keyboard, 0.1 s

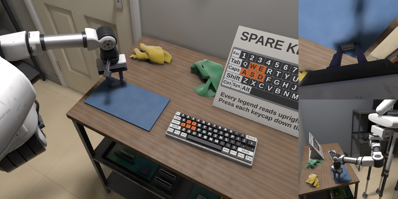R -177 726 741, -1 100 7, -98 0 -20, 39. Base. Camera 1571, -4 75 66, 100 5 0

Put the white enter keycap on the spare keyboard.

> r2 x3
